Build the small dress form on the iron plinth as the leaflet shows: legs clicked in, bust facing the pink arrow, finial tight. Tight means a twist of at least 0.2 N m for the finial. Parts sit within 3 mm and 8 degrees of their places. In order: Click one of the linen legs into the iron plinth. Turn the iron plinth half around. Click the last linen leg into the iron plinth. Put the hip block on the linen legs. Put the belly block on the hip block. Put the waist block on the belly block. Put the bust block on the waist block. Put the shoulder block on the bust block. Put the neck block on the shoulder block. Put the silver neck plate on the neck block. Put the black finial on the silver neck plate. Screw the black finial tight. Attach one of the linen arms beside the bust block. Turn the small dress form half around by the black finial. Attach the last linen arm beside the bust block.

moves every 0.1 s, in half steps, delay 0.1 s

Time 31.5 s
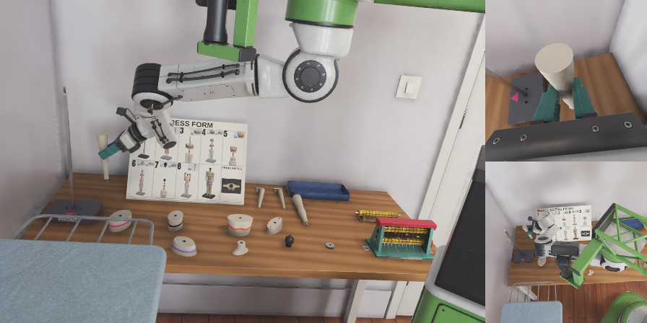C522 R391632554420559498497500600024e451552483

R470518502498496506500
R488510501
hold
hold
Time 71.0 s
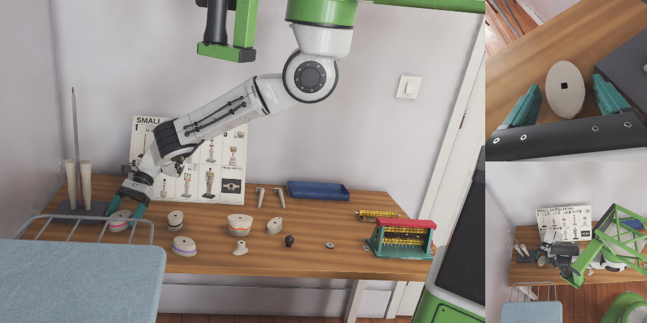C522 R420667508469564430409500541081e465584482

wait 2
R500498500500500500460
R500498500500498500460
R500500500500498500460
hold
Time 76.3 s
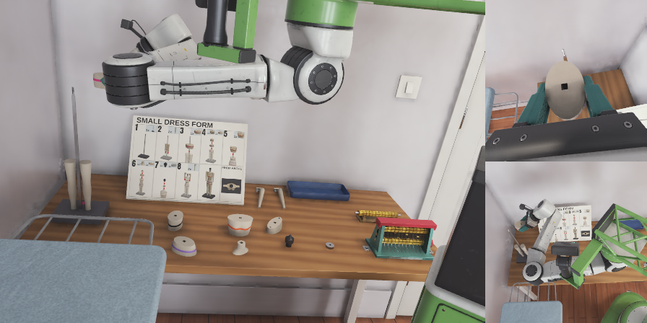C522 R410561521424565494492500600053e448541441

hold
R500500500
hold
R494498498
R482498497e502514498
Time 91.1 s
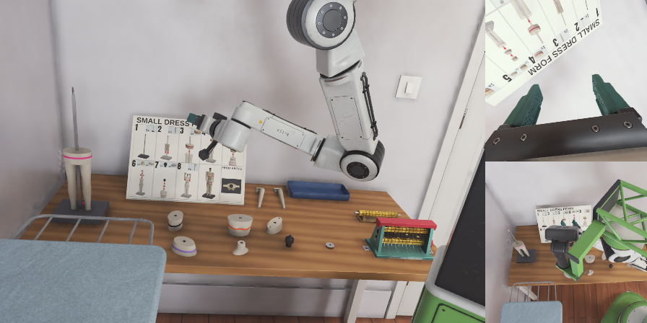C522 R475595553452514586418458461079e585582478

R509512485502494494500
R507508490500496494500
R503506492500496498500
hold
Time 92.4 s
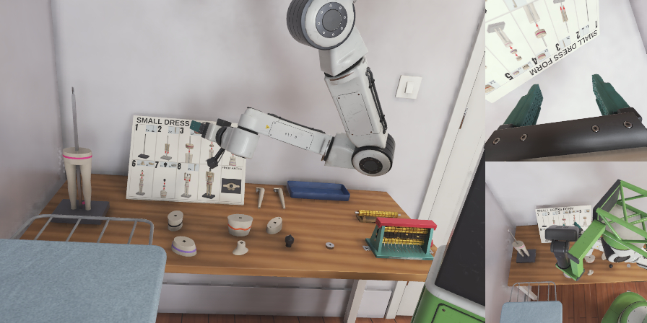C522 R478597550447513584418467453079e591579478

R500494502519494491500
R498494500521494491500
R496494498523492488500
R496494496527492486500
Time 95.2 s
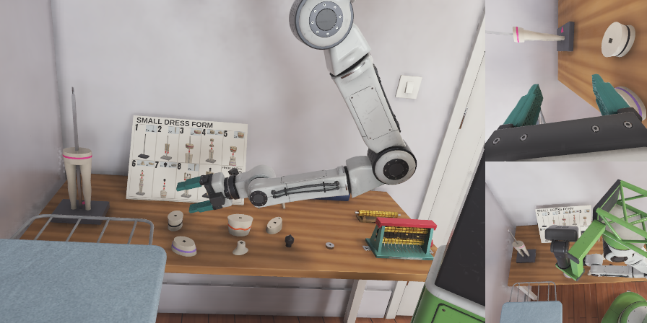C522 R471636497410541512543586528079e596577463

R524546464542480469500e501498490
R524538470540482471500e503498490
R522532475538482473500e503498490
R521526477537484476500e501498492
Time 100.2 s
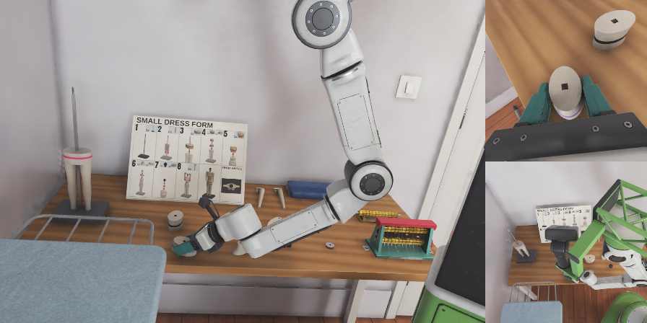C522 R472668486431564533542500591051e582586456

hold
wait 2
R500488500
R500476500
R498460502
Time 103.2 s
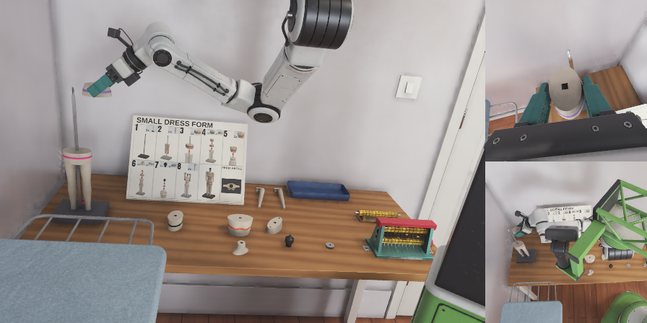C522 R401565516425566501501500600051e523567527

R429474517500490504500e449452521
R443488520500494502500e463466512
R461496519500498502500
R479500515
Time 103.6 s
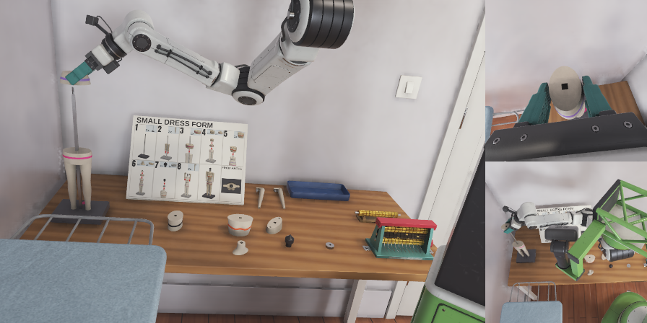C522 R387561518424565495494500600051e511556532

R493502510
R498500504
hold
hold
R500502502
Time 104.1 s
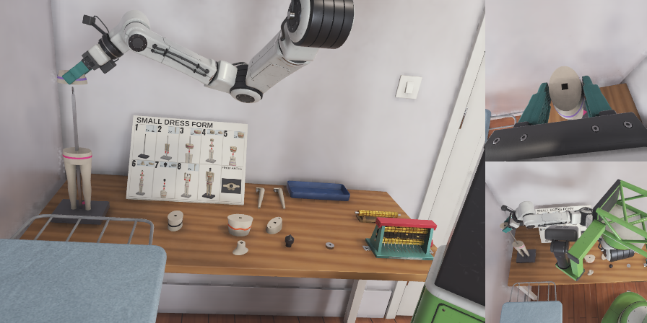C522 R385561520424564495494500600051e509554532

R502506502
R502510502
R502510500
R502512500
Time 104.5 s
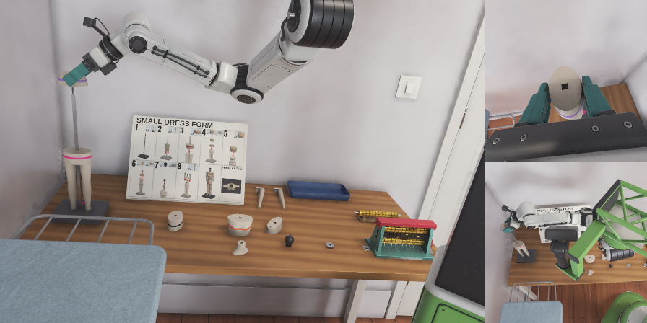C522 R385562520423564495494500600051e509555532

R502510500
R500508500
R500508500
R500506500
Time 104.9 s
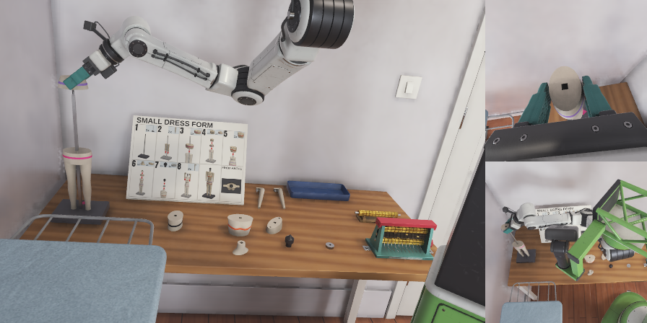C522 R385565520424564495494500600051e510556532

hold
hold
R500504500
R500510500e502510494
R502516500e503514490
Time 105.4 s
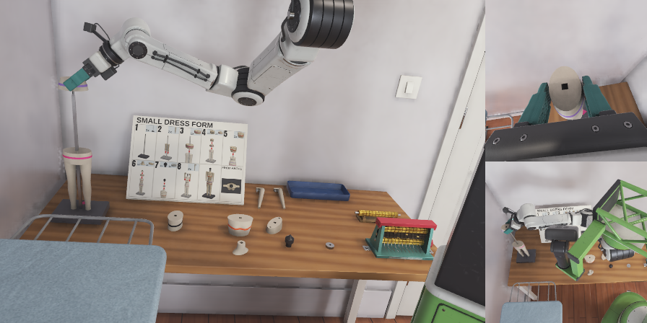C522 R385566520424564495494500600051e510556531

R502522500e505514490
R500534500e507516490
R500544500e507522488
R502560500e511522487
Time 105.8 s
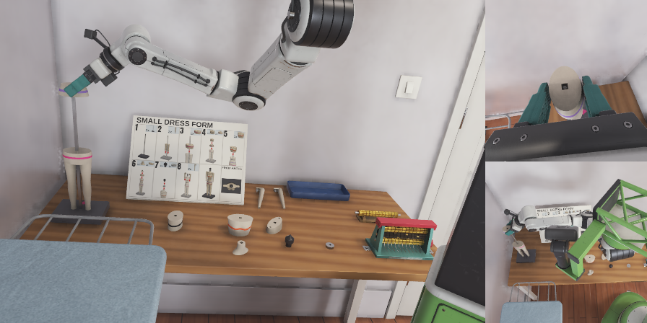C522 R385571520423564495494500600051e511559529

R502570500e516512495
R502580500e516502503
R502586500e514504501
R502586500e510506499
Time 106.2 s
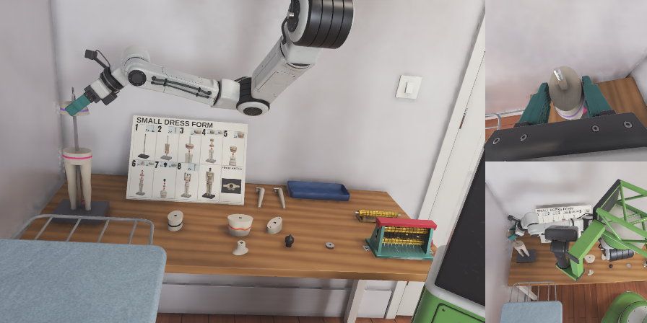C522 R385585520423564495494500600051e514562528

R502586500e506508496
R502578500e502508494
R502570500e500502496
R502552500
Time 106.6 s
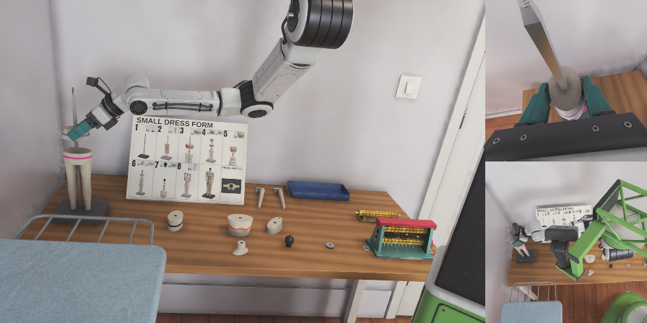C522 R385604520423564495494500600051e515564527

R502534500
R502518500
R502510500
hold
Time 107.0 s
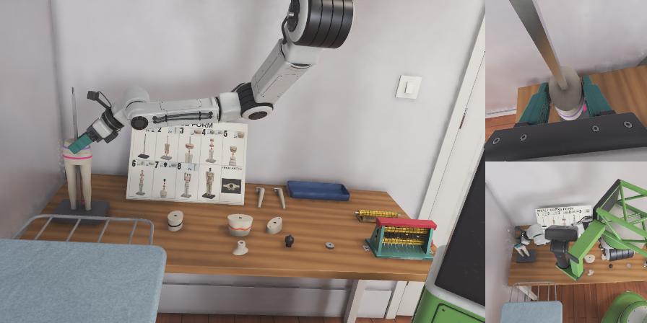C522 R385612520423564495494500600051e515565526

hold
R500500500500500500500
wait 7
R500500500500500500524
hold
hold
hold
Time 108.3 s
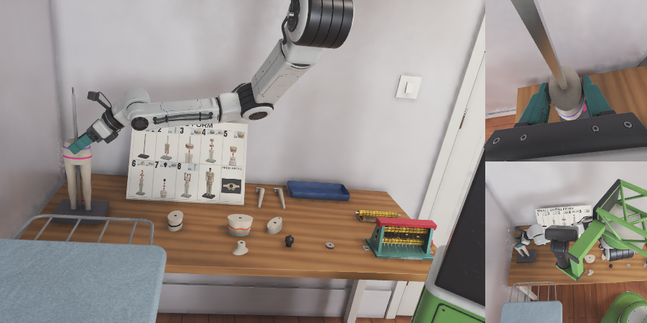C522 R385612520423564495494500600051e515565526

hold
hold
R502498500
R512496501
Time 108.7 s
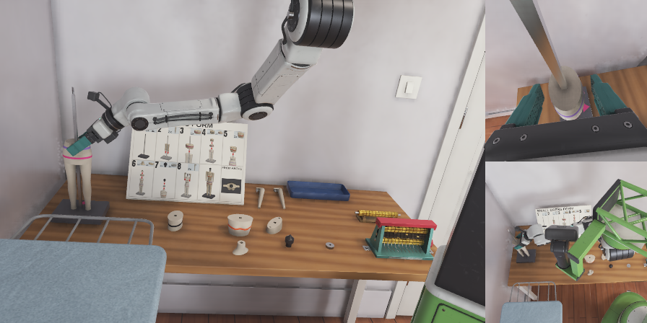C522 R385612520423564495494500600075e515565526

R526496500500500498500
R540490501
R550486503
R556484504
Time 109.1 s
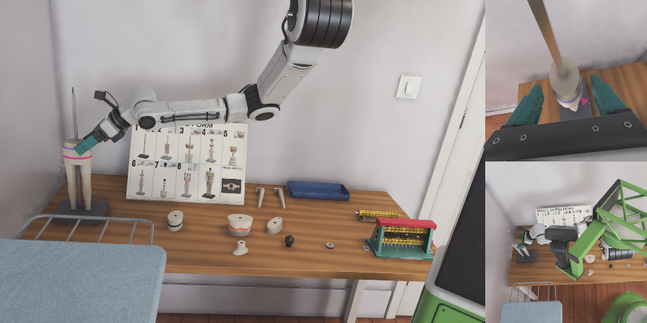C522 R392611520424564496494500600075e520565527

R552484503500500500516e555504507
R540488503e542504503
R530492504
R523496513500504504500e528502500
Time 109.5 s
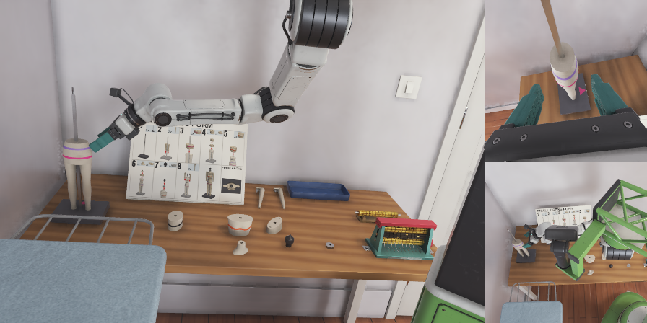C522 R401608521423564496494500600081e531566528

R522500525503512510500e533514490
R535504542507522520500e556536466
R554506555510530527500e578564429
R572506557512530531500e590574400
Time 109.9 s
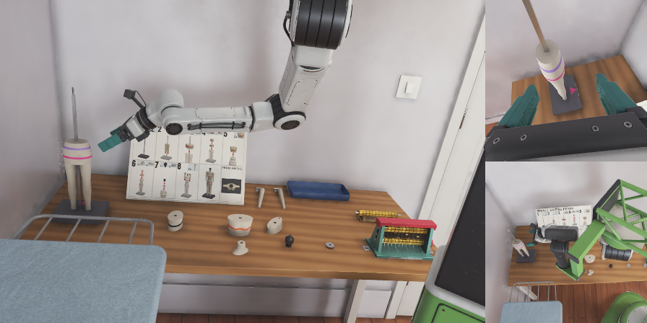C522 R407608526419558504503497600091e539570526

R581508551514528533500e589566390
R585508537516522531500e582550397
R585512521516514525500e572538399
R583518507513506519500e562530398
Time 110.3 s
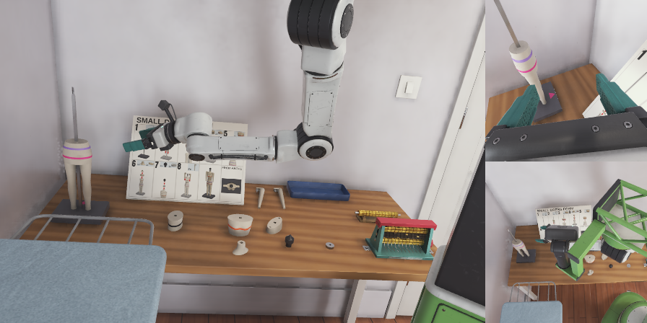C522 R426610538410535528526489596091e558583505

R578524495511500515500e552522400
R575532481509496511500e547512417
R572540473506492504500e548502437
R572552463502488496500
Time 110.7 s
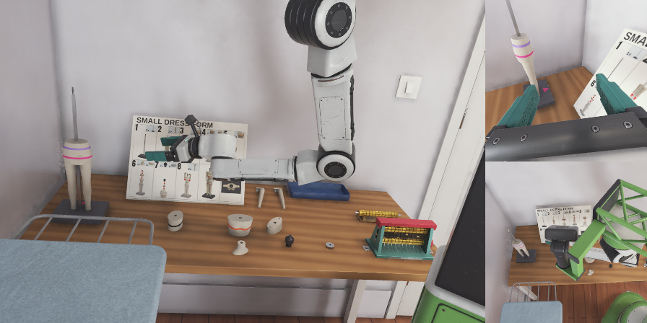C522 R443616536408524530527485595091e570588485

R568556460497486492500
R567566456493486484500
R565574454490486477500
R563578454486488471500
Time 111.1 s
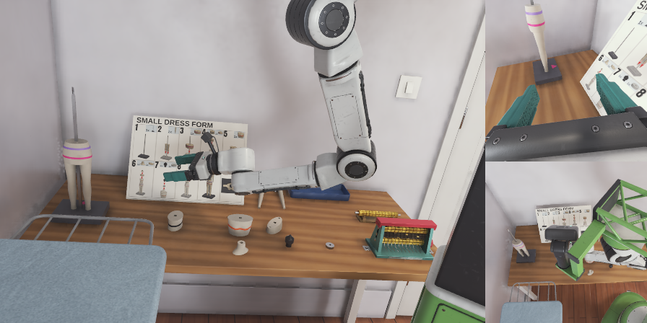C522 R455626528407530522518485597091e581584479

R563582456482492467500
R560578460482494465500
R554568466482496467500
R539550477486500475500e504466560
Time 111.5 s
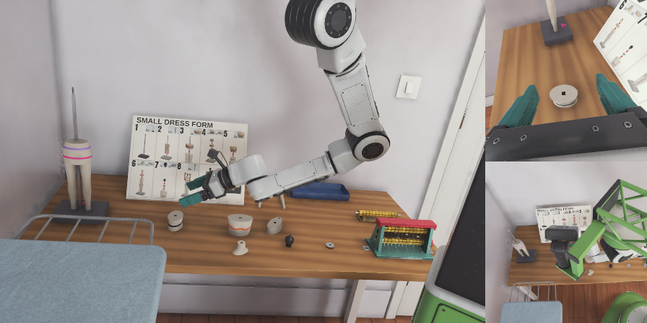C522 R469643518415552511509494599091e590575492

R525532486491500483500e500480536
R513514491495500490500
hold
R500500500
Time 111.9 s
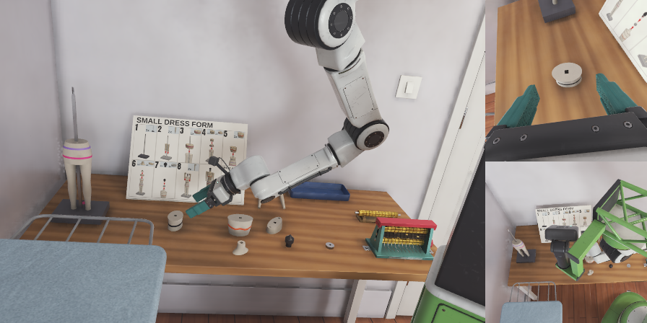C522 R475651515423564506508500600091e591570501

hold
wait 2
R492508501500504500500
R482518499500508500500
R468534500500510500500
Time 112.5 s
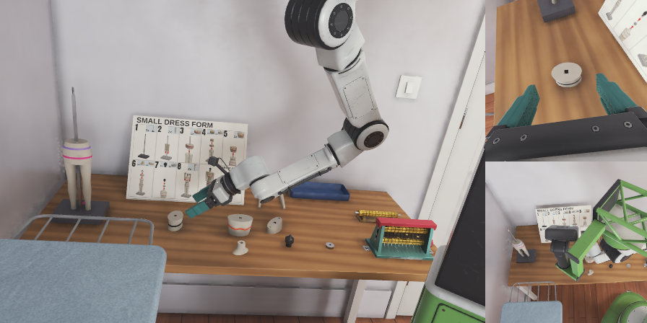C522 R474652515424564507510500600091e590571500

R460546505500512500500
R458550505
R462546504500504500500
R470536506
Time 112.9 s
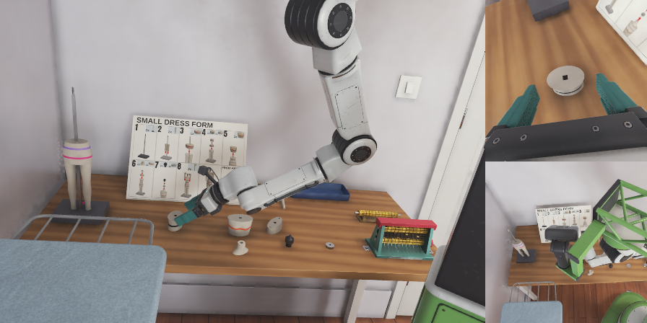C522 R466661516424564513516500599091e581580493

R478526503
R486514503
R492508501
hold
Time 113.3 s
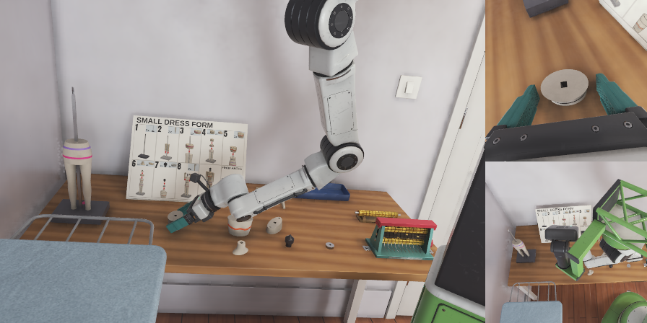C522 R461667517424564513517500599091e574584491

hold
R502498500500500500460
R500500500500500500460
R500500500500500500460
hold
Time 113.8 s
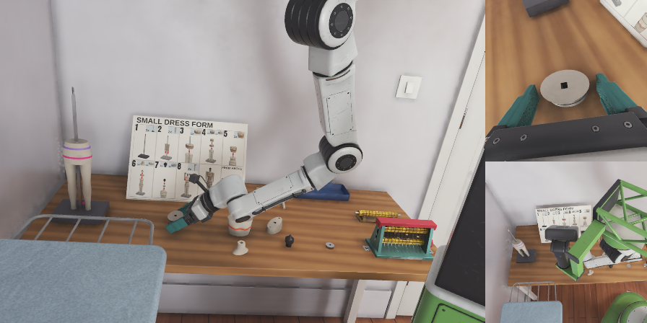C522 R461667517424564513517500599091e574585490

hold
R500500500500500500460
R500500500500500500460
R500498500500500500460
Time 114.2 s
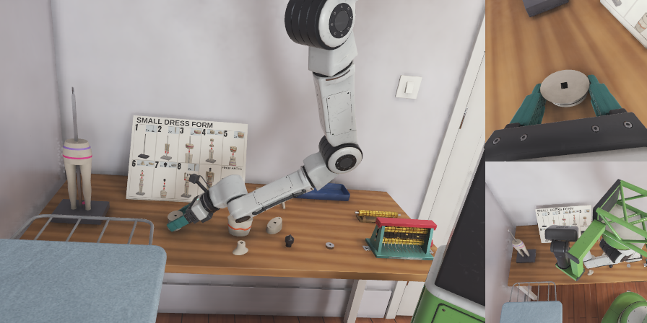C522 R461667517424564513517500599065e573585490

R500498500500500500490
R500500500500500500490
R500500500500500500490
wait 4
R500488500
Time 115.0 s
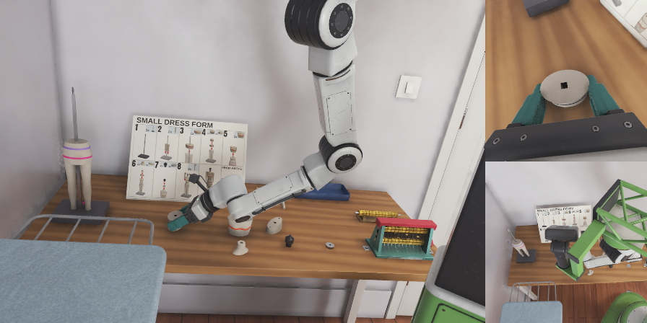C522 R461667517424564513517500599063e573585491

R500474500
R498454500500502500500
R490436501500506500500
R476418502500512500500
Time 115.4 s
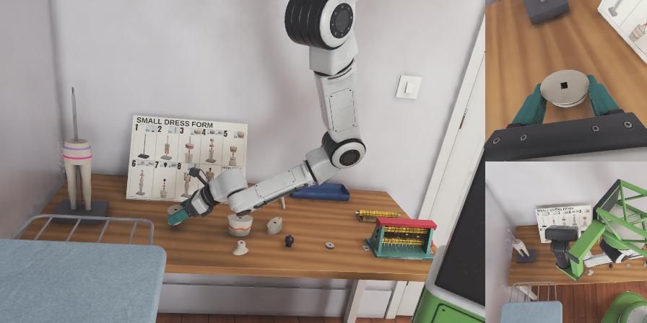C522 R460660517425564514518500598063e576582494

R462406502500520500500e499490520
R448398505500528500500e480508503
R436396508500536500500
R432396508502540500500
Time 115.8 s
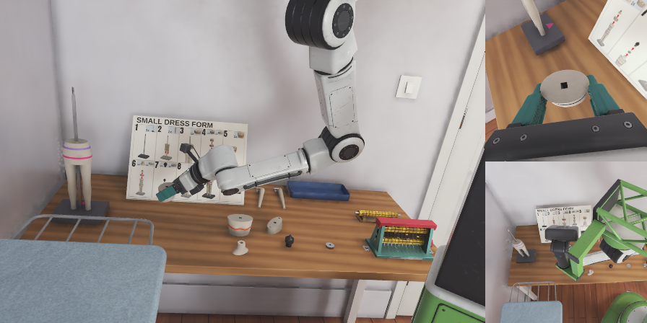C522 R451640518428564526534500594063e576580499

R428394507502540500500
R428394507502540500500
R432398506500540500500
R446418505500532500500
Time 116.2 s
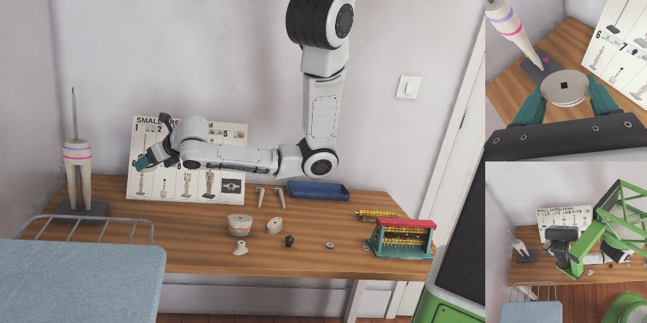C522 R436617519439564546560500580063e559589491

R460440505502524500500e407524420
R468450504502520502500
R470454500500520502500
R468452500500520500500e387494359
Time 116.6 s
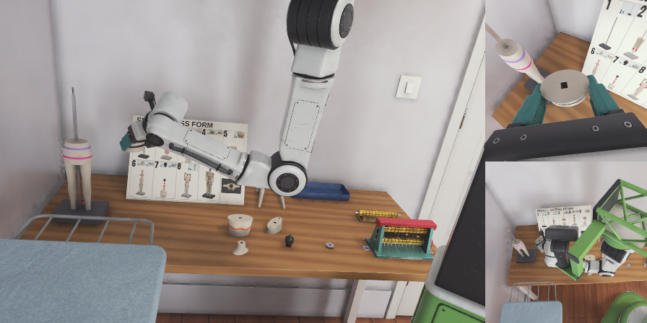C522 R428604520447564556573501568063e537596472

R464446500502522500500e380476377
R460436507502524500500e385466419
R456430505502526500500e391460453
R446414505502532500500e375442460
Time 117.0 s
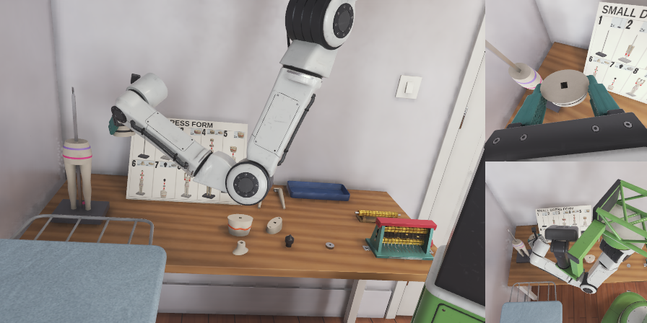C522 R420592520458565564583500555063e513592447

R436400504502536502500
R432394502500538502500
R432400502500538500500
R428414503500536500500
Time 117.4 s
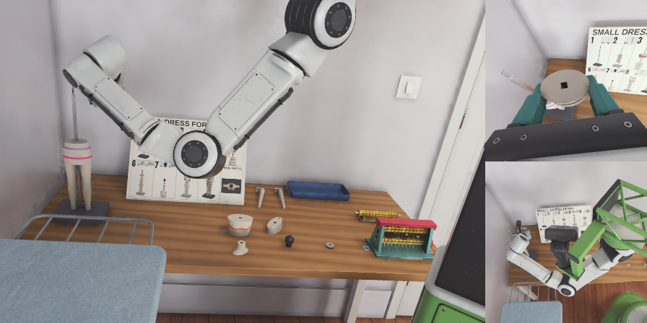C522 R409575521474565572594500534063e485576439

R426434501502532502500
R430460501502524502500
R440480500500516500500
R454496501500508500500
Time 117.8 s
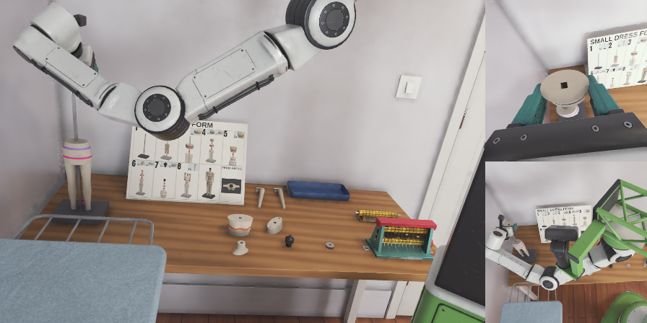C522 R392560521493564576600500509063e465556442

R470502500500504502500
hold
hold
R500500500
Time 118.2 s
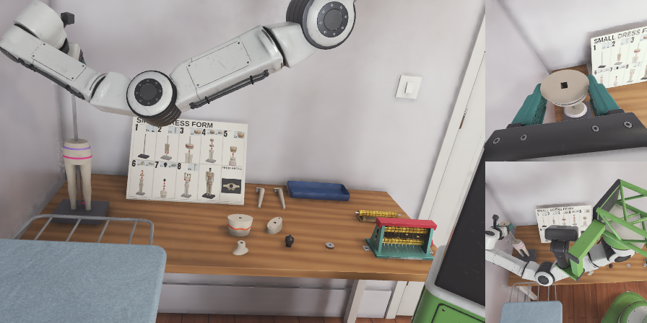C522 R386560521495564577600500506063e460550445

hold
R500502500
R502506498
R502510498500500498500
R500510498
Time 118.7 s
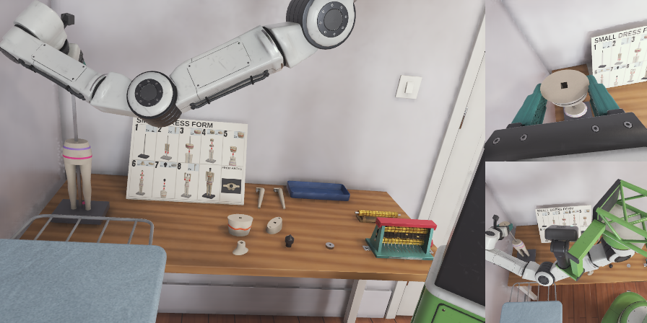C522 R386560521495564576600500506063e460551445

R500510500
R500510500
R502510500
R502508500
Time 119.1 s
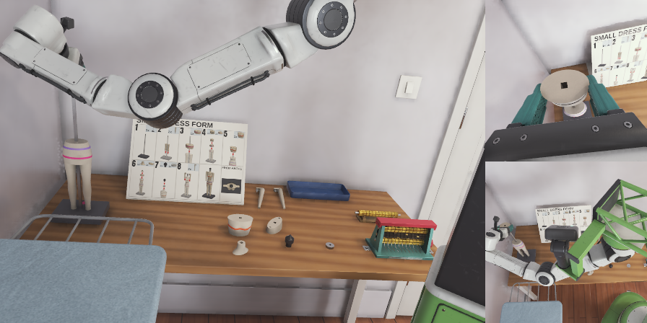C522 R386563521496564576600500506063e461551445

R500506500
R500504500
hold
hold
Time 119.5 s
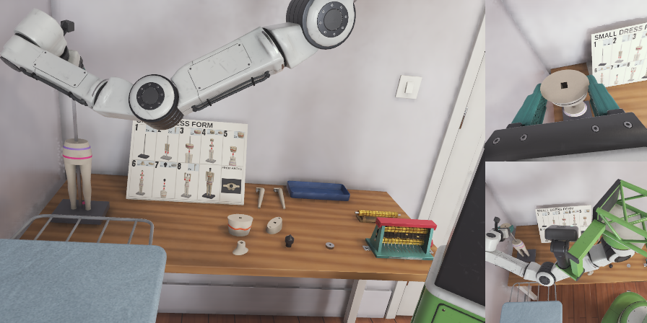C522 R386564521496564576600500506063e461552445

hold
R500504500e500498494
R500510500
R502518500
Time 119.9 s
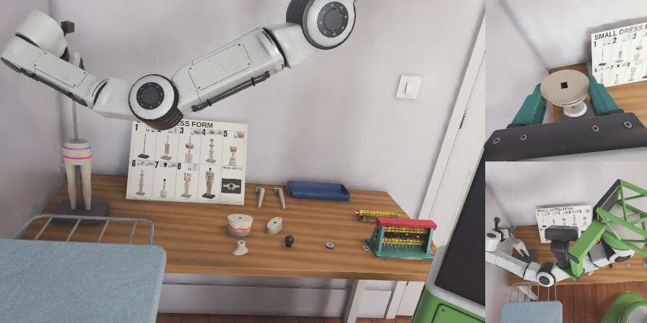C522 R386565521496564576600500506063e461552445

R502524500
R500536500
R500546498
R500562500
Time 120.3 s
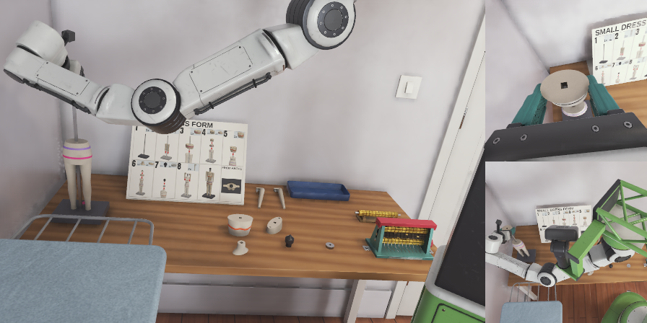C522 R386572521496564576600500506063e462554445

R500574500
R500582500
R502586500
R502582500
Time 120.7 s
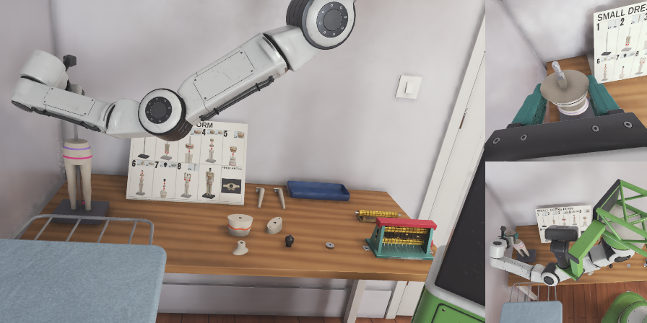C522 R386588521496564577600499506063e465559447

R500574500
R500554500
R500536498
R500518498
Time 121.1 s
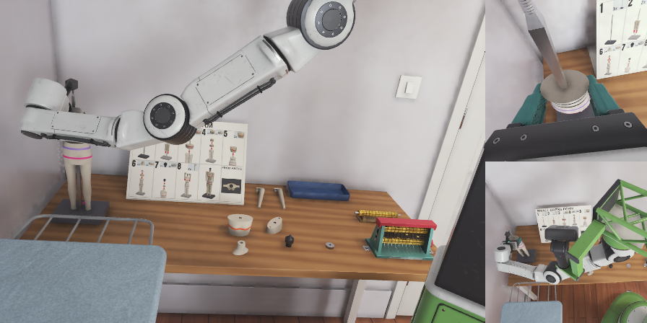C522 R386602521496564577600499506063e467562451

R500510500
hold
hold
R500500500500500500500
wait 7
R500500500500500500523
hold
hold
hold
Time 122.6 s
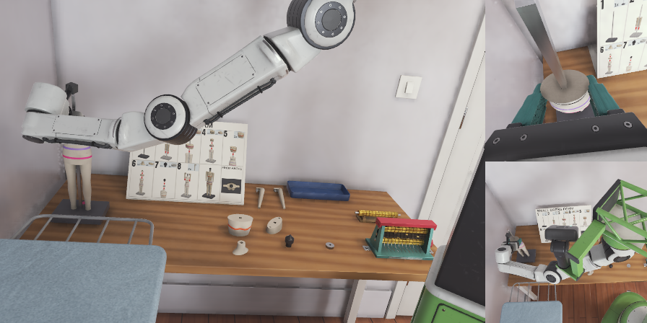C522 R386604521495564577600500506063e468562451

hold
hold
hold
hold
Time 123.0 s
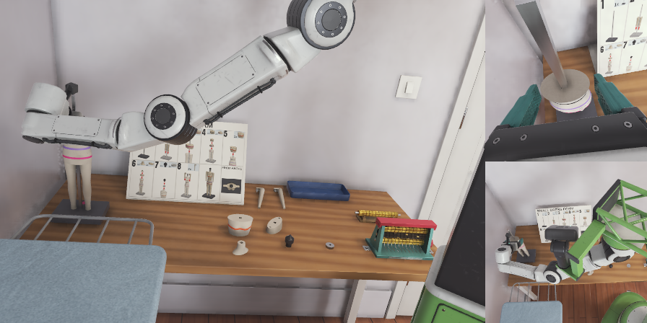C522 R386604521495564577600500506086e468562451

hold
R502498496
R503498488
R502496476
R502490464498498500500
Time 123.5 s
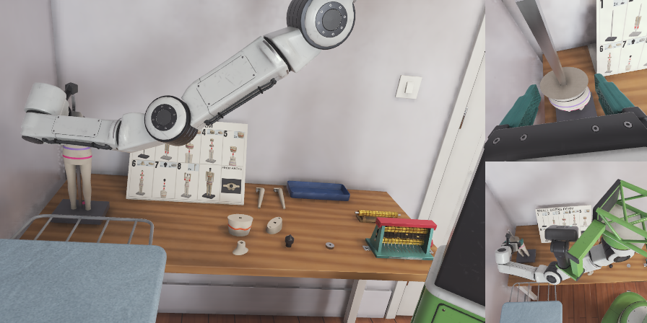C522 R387604520495564577600500506086e468563450

R505486454498500498500
R508486445500502498507
R519498447498510500500
R535514456496520500500
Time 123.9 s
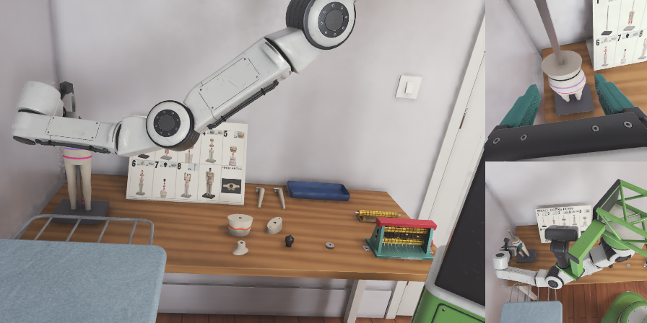C522 R388601509496565576600499505086e470564445

R554534468492534501500
R573554477490546501500
R585564484488554503500
R592564490488560503500
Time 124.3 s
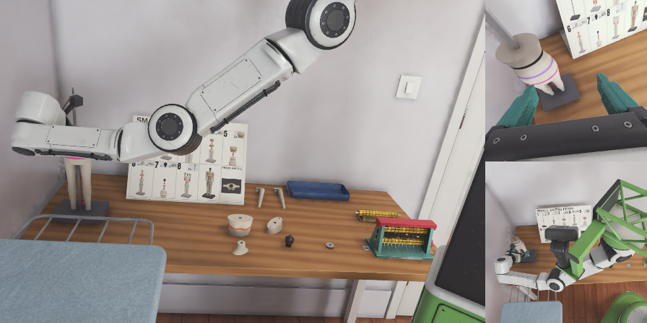C522 R398608503512569572599500483093e472565442

R594556498490562505500
R597546506492562505500e506508506
R597536510494564502500
R595524514496564502500
